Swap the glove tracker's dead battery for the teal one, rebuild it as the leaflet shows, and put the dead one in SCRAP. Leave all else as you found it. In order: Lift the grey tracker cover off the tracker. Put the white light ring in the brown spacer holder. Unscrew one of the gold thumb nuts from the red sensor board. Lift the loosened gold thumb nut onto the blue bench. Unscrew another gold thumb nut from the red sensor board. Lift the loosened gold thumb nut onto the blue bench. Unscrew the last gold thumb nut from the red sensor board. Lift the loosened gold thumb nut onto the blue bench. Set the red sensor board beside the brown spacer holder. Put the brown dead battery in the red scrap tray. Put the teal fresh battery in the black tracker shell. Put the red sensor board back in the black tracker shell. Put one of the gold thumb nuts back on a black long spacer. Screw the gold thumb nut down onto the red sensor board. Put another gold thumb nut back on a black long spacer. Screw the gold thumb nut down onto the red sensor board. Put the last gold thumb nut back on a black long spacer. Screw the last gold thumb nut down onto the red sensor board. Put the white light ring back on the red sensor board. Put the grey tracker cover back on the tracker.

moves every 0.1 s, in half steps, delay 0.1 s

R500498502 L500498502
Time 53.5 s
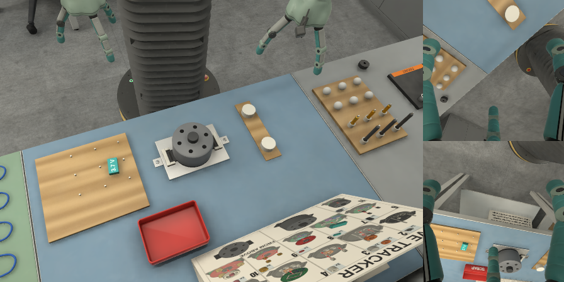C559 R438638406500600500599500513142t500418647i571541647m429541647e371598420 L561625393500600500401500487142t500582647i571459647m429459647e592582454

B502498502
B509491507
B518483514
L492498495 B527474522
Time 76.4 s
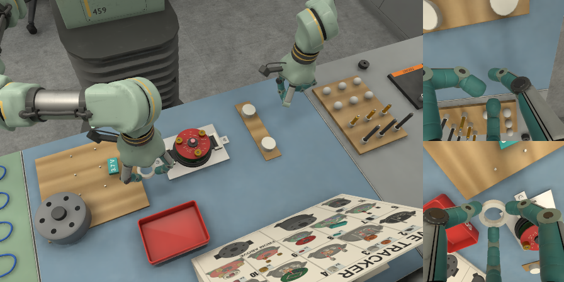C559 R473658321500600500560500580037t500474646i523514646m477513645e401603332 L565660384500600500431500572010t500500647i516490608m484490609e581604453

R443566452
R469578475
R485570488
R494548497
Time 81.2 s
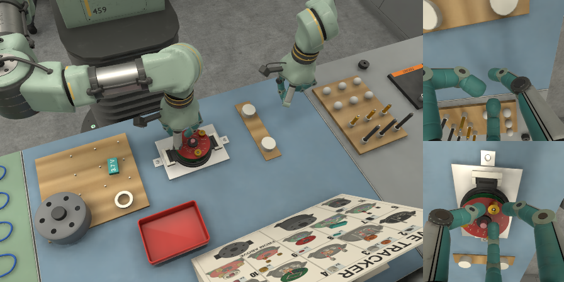C559 R494661349500600499505501600026t500479646i519511646m482510646e424604337 L565660384500600500431500572010t500500647i516490608m484490609e581604453

R496510502t500501500i499500500m500501500
R496516502m499500500
R498518502t500499501m499501501
R498514502
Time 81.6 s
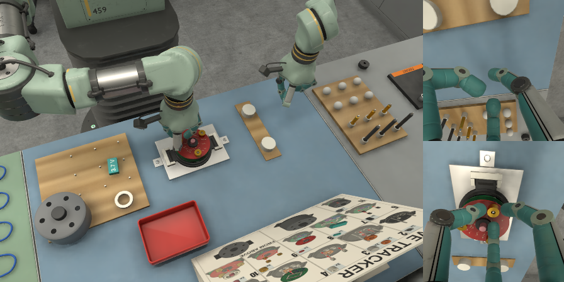C559 R494664349500600499505501600024t500480646i517510646m482510646e424606337 L565660384500600500431500572010t500500647i516490608m484490609e581604453

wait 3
Rm499500500
hold
R496500500
hold
hold
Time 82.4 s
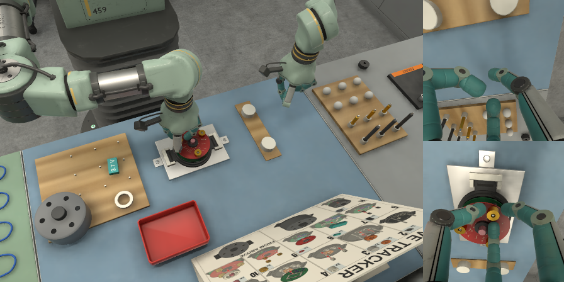C559 R494665349500600499505500600025t500479647i518510646m482511647e424607337 L565660384500600500431500572010t500500647i516490608m484490609e581604453

Rt500505500i496498500m504497500
R498500502500496500500
R498500502500492500500t500505500i496497500
R498500502500484500500t500502499i498498499m502498499
R498500502502470500500t500505498i494496497m506497497
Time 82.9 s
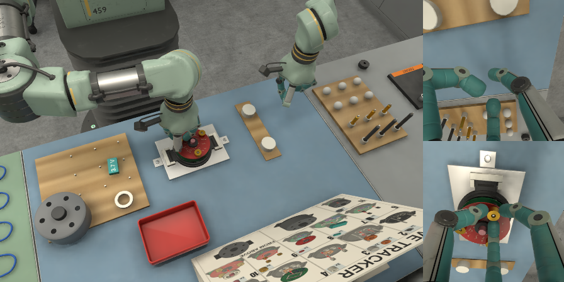C559 R494665349500600499502501600017t500484647i514509647m486508647e424607337 L565660384500600500431500572010t500500647i516490608m484490609e581604453

R498500504502450500500t500508496i491494495m509495495
R498498504500418500500i491494495m509495495
R498498504500388500500t500508497i491494495
R498498502500368500500i492493495m509497496
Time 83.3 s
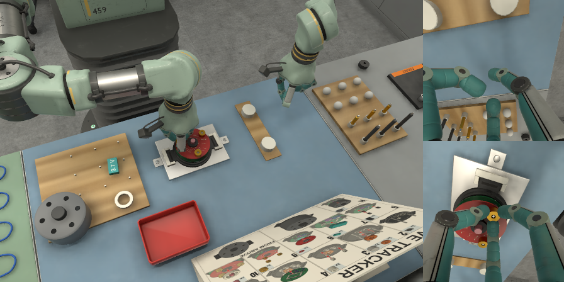C559 R494665349500600500467500595013t500485646i512509646m487506645e424604337 L565660384500600500431500572010t500500647i516490608m484490609e581604453

R498498502500360500500
R498498502500358500500i493492496e504480504
R496498502500358500500
R496498502500358500500
